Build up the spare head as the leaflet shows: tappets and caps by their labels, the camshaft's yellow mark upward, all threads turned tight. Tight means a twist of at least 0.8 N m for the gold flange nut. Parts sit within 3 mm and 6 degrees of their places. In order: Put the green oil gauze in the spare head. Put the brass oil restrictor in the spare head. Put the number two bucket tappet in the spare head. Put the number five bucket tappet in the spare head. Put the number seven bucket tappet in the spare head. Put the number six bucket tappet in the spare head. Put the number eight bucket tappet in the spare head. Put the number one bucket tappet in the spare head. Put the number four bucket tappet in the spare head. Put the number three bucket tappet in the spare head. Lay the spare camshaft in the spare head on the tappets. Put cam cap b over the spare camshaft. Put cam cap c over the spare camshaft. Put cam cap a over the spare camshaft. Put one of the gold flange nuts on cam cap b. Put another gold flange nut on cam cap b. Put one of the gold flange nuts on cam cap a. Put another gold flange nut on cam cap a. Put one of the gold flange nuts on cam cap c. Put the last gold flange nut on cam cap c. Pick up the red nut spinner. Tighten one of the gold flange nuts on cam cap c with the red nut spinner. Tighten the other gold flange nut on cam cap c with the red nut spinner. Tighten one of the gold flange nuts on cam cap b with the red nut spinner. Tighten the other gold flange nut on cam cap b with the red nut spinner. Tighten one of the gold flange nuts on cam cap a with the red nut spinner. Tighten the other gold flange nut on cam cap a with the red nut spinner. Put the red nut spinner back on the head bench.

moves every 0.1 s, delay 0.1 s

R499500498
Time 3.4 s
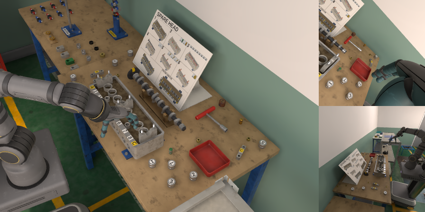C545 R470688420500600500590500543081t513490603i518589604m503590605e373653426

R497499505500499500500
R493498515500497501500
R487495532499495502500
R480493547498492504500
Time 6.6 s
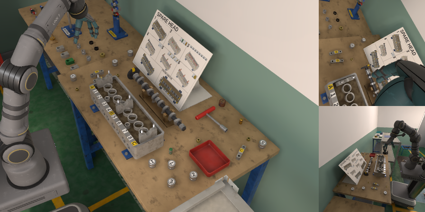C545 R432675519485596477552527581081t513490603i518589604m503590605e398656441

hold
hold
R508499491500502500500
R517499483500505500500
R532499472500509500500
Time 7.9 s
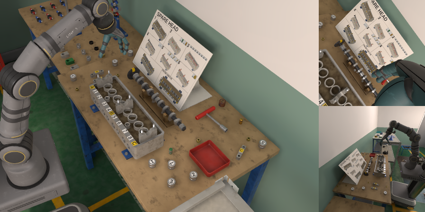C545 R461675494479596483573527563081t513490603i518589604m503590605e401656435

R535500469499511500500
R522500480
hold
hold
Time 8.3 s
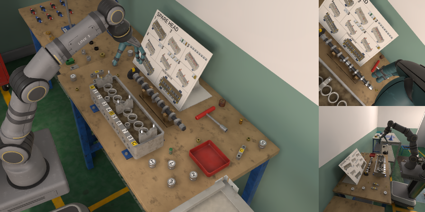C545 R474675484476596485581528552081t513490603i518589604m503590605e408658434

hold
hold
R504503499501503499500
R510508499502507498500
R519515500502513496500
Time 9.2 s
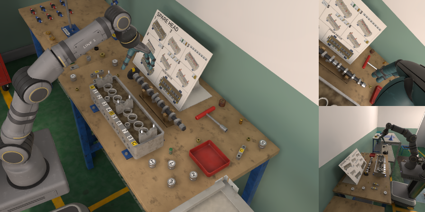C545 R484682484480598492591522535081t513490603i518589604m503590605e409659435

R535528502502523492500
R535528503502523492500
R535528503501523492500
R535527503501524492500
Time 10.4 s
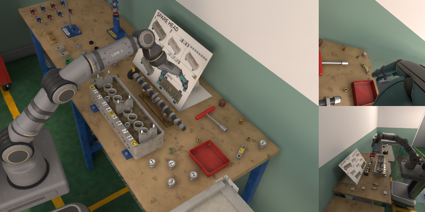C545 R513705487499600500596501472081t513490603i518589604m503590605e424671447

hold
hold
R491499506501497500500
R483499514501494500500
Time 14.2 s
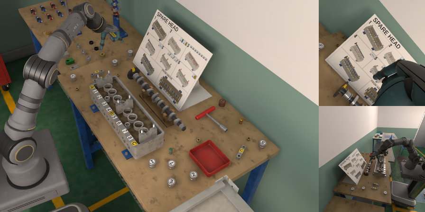C545 R452705552500600500584500554060t513489603i513588604m505536564e407667460

B506506541
B506506542
B505504531
hold
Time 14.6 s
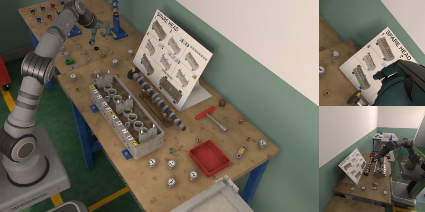C545 R438705563500600500578499563060t513489603i513588604m505536563e403668467

hold
hold
hold
R501491499t500501501i500498501
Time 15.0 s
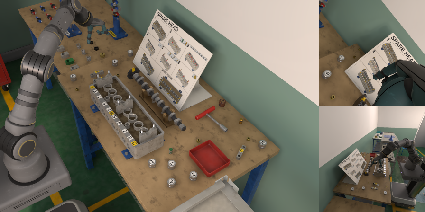C545 R436705564501600500577499564060t513489603i513588604m505536563e403668468

R503482497t500507501i500493501
R510473487500498500500t500511501i500488501
R519470475500496500500t500512501i500488500
R531473461500494500500i500489500
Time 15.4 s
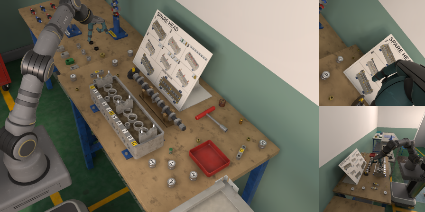C545 R437701563500600500577499564052t513494604i513581606m505536563e403668468

R538480451500493500500t500507500i500496500
R542487445500493500500t500504498i500495500
R544493442500493500500t500504499i499500500
R544498442500493500500t500506500i500489499m500500499
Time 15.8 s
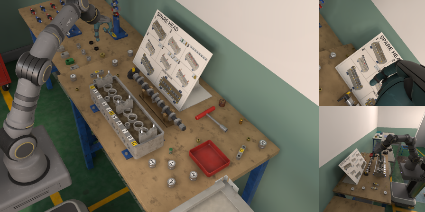C545 R447694550501600501572499569036t513505605i513571606m505536563e404661456

R545502442499493500500t499500500i500499500
R545505442499493500500t500502500i500497500
R545507442499493501500i500504500
R545510442500492501500t500502500
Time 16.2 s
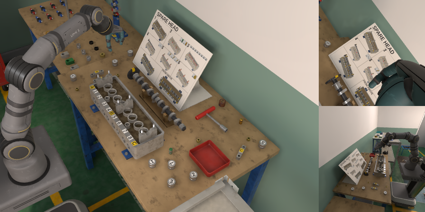C545 R460694531501600500567499575031t513508605i513567605m505536562e401657445

R544512443500492500500
R544514443500492500500
R544516444500493500500
R543519444500493500500
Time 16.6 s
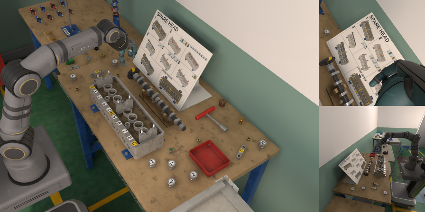C545 R473698513500600501560499580030t513510605i513569605m505536562e401656439

R543522445500493500500
R542525445499493500500e524508482
R541528446499492500500
R541531448500492500500
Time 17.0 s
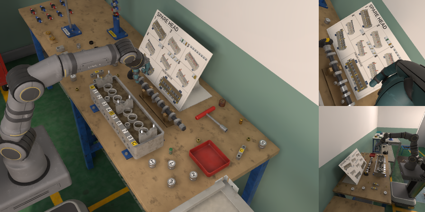C545 R488705493500600500553500585030t513510605i513569605m505536562e408658432

R539534449500493500500
R538538451500493500500
R536541453500493500500
R534546456500493500500
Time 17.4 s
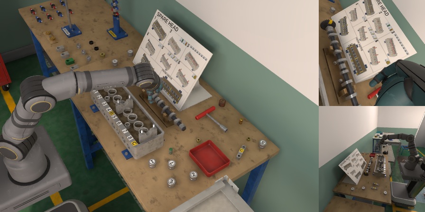C545 R500716477500600500546500589030t513510605i513569605m505536562e418664426

R531551460500493500500
R527557465500493500500
R523560470499493500500
R518563476499493499500
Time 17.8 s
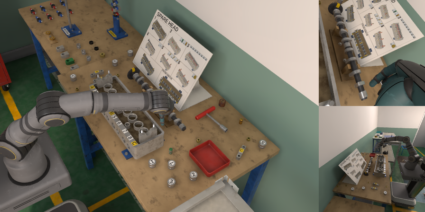C545 R509732464499600501538500592030t513510605i513569605m505536562e428673420

R513563483499493499500
R508555490500494499500
R504544495
R502527498500498500500
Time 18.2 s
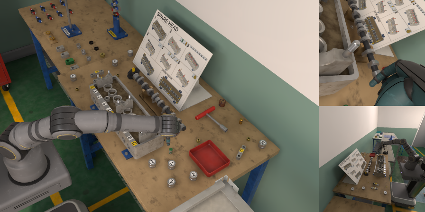C545 R513751459500600500531500595030t513510605i513569605m505536562e435682417

R500514499
hold
hold
hold
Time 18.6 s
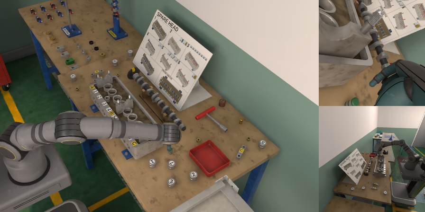C545 R513756458500600500530500595030t513510605i513569605m505536562e436684417

hold
hold
hold
R500499502
R500499503
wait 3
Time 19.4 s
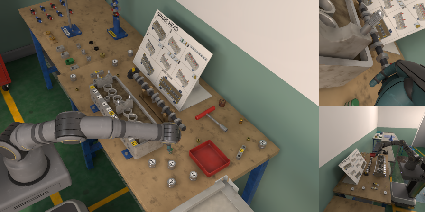C545 R513756459500600500530500595030t513510605i513569605m505536562e436684417

R501506500t500503500i500497500
R500511499t500508500i500491500
R500517499t500512500i500488500
R500518499t500508500i500492500
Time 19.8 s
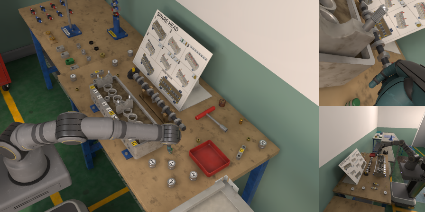C545 R513758459500600500530500595024t513514605i513564605m505536562e437684417

R500518499t501510498i501491498
R500515500t500501500i500498500m500500501
R500510500t500503499i500497499
Rt501515496i502485496m500500499
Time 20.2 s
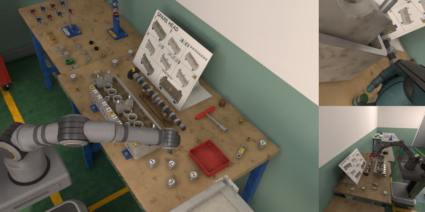C545 R513764459500600500530500595012t513522604i513556605m505536562e438687416

Rt499500500i500500501m500501500
Rt501508498i501493499m500500499
Rt501513495i501488495m500500497
Rt501512497i501488496
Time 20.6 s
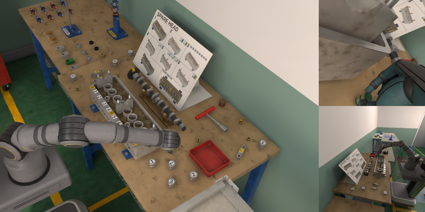C545 R513764459500600500530500595003t513528603i514551604m505536562e438687416

Rt500506499i500495499
Rt500505499i501497499m500500497
Rt500504499
Rt500505499i501495499m500500497
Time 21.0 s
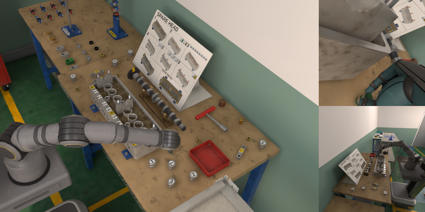C545 R513764459500600500530500595002t513529603i513550604m505536558e438687416

Rm500500497
Rt500504499i500495499
Rm500500498
Rt500505499m500501499
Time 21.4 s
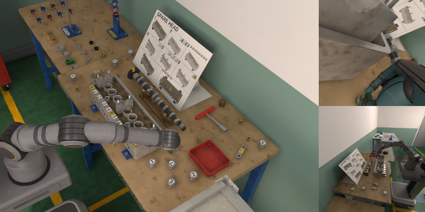C545 R513764459500600500530500595002t513529604i513550605m505537554e438687416

hold
hold
Rt501506498i501494498
Rm500500499
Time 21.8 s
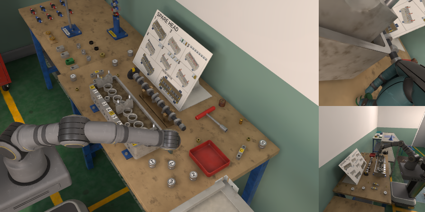C545 R513764459500600500530500595003t513529604i513550605m505537554e438687416

R500499500
R500497500
R500490500
R500481500
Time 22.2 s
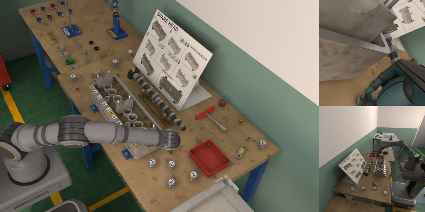C545 R513764459500600500530500595002t513529604i513550605m505537553e438687416

R499466501500498500500
R498452502500497500500
R496439504500495500500
R492433506500495500500
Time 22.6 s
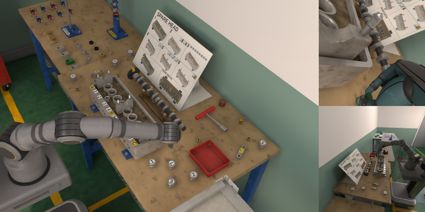C545 R513753459500600500529500596002t513529604i513550605m505537553e436684417

R487430510500494500500
R482431514500494501500
R476434519500494501500
R470439524500494501500
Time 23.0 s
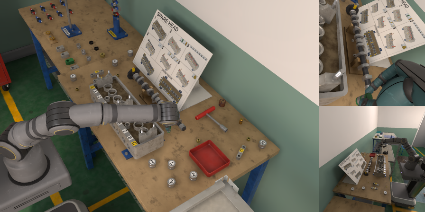C545 R509732462500600500523500597002t513529604i513550605m505537553e431676419

R462447530500494500500
R455455534500494500500
R450466538500494500500
R446476541500494501500
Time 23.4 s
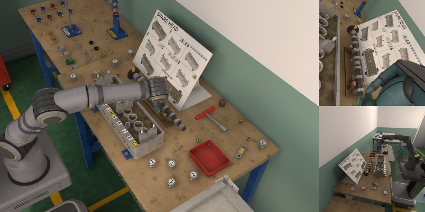C545 R496714473501600500516500599002t513529604i513550605m505537553e420665424

R444487543500494501500
R443496544500494501500
R443505544500494501500
R443512544500494501500
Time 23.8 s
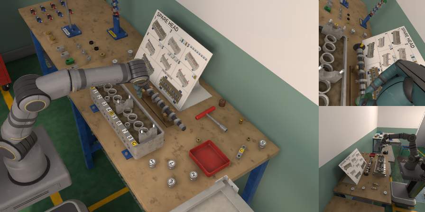C545 R478711488500600500509500600002t513529604i513550605m505537553e408658428

R444519543500494501500
R446525542500494500500
R448531540500494500500
R450536538500495500500
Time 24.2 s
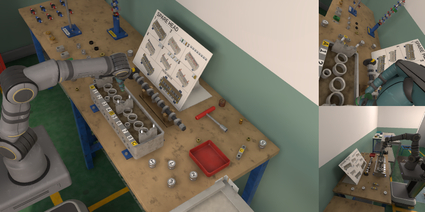C545 R463717500500600500504500600002t513529604i513550605m505537553e401656432

R455542534500495500500
R461546529501495500500e510503502
R474544520501496500500e518505499
R485537511501497500500e520506498
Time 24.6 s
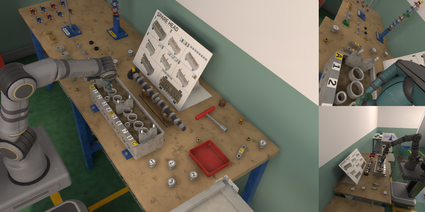C545 R448732512500600500497500600002t513529604i513550605m505537553e401656434

R494524505e514505499
R498512502500499500500t500507499
hold
hold
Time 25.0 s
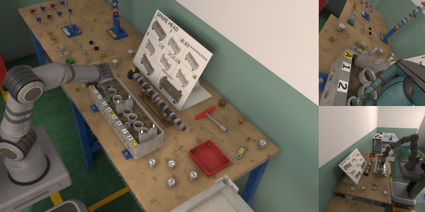C545 R447738513500600500496500600002t513529604i513550605m505537553e405657434

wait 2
R500500499
hold
R499502497
R498504496
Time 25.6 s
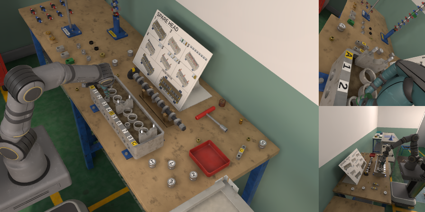C545 R447738513500600500496500600002t512529604i513550605m505537553e405657434

R498507496
R499509498
R500511499
R500511500
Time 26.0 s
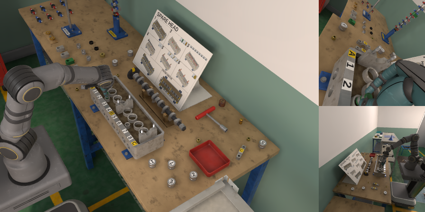C545 R446740512500600500496500600002t512529604i513550605m505537553e405657434

R500508500
hold
hold
hold
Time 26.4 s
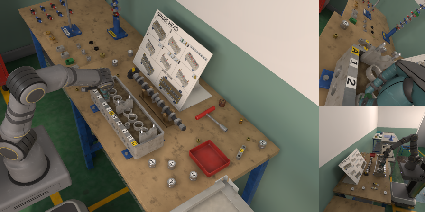C545 R446742512500600500496500600002t512529604i513550605m505537553e406657433

hold
R501500500t500504499i500497500
Rt500501500i500499500
Rt500499500i500501500
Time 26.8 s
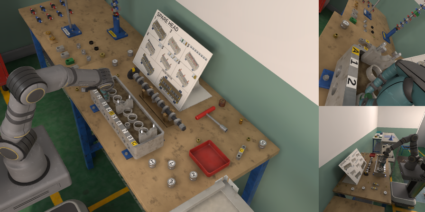C545 R446743512500600500496500600003t512529604i513551605m505537553e407657433

Rt500498500i500501499
Rt500498500i500502500
Rt500497500i500503500
Rt500490500i500509501m500500503
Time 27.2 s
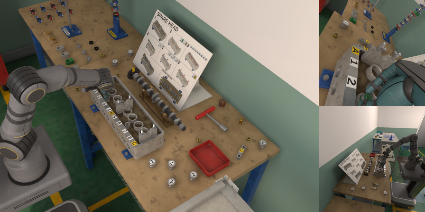C545 R446743512500600500496500600006t512526605i513552605m505537553e407657433

Rt501485500i500515501
Rt501486500i500514500m500498506
Rt500491500m500499506
Rm500500505
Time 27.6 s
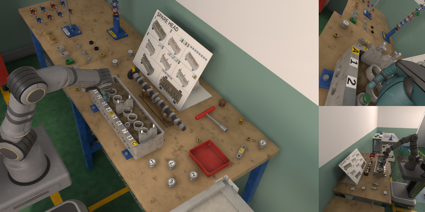C545 R446743512500600500496500600027t513512605i513568605m505536558e407657433

Rm500501504
hold
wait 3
R500495500
R500488500
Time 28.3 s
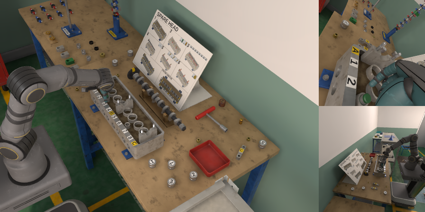C545 R446743512500600500496500600030t513510605i513569605m505537562e407657433

R505479500500505502500
R512469501500513505500
R526466503500523509500
R540469504501530512500
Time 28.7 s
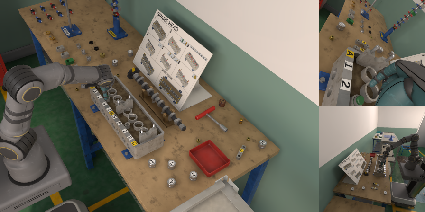C545 R447737512498600500500500600030t513510605i513569605m505537562e404656434

R553477505503535513500
R561486506504537513500
R564494506505537513500
R565500506506537512500
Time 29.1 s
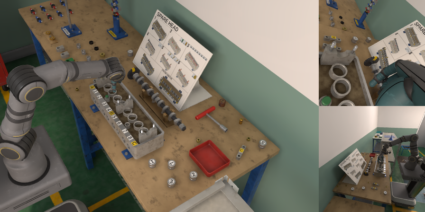C545 R463729514484599506539500592030t513510605i513569605m505537562e410659435

R565506506508538511500
R564510505509538510500
R562515505510537509500
R559519505511537508500
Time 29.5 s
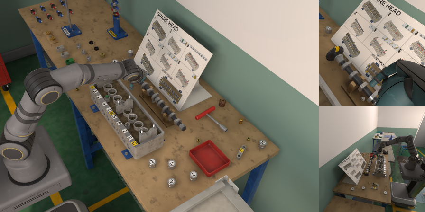C545 R483730516477595522572501569030t513510605i513569605m505537562e419664439

R549523504510533506500
R536524502509527504500
R522520501506519502500
R511513500
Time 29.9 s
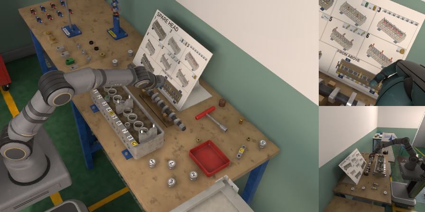C545 R498737517481590539591501541030t513510605i513569605m505537562e424669443

R504506500502505500500
hold
hold
hold
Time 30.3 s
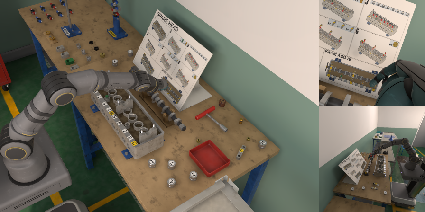C545 R500739517483589542594501535030t513510605i513569605m505537562e424670444

hold
B503494500
B509483500
B516471500
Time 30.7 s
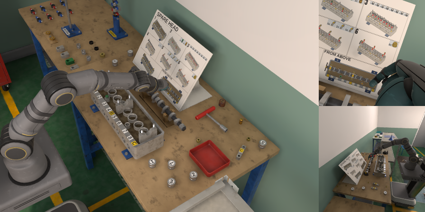C545 R502739516484589542594500535030t513510605i513569605m505537562e427669442

B522461500
B527452500
B530446500
B532443500
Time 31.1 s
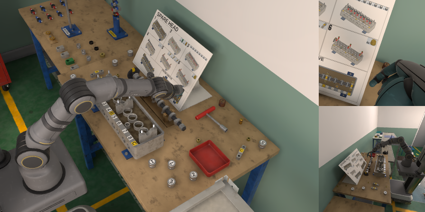C545 R521739505484589542594500535030t513510605i513569605m505537562e446669432

B532444500
B530446500
B526452500
R500499500 B522460500
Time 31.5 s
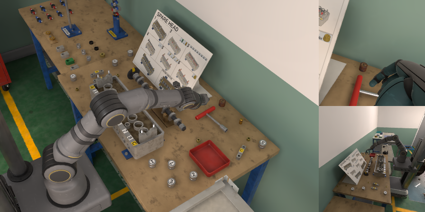C545 R542739495484589542594501535030t513510605i513569605m505537562e464669422

B517471500
B510482500
hold
hold
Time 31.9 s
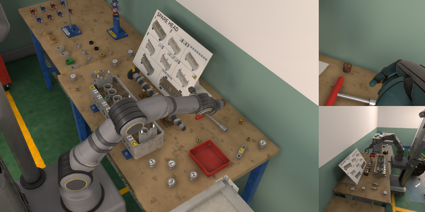C545 R553739489483589542594501535030t513510605i513569605m505537562e477670415

hold
hold
hold
R500491500
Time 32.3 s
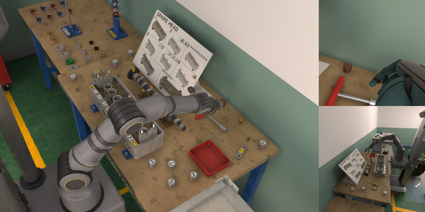C545 R552739489484589542594500535030t513510605i513569605m505537562e477670415

R502484500501502500500
R511482499503508501500
R522488497505514501500
R531500497507519502500
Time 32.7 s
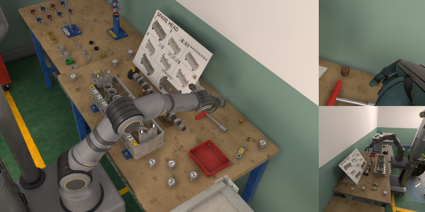C545 R554735489485588544595500531030t513510605i513569605m505537562e476669415

R537511497508522502500
R538519498509524501500
R538524498509525501500
R537527499509525500500
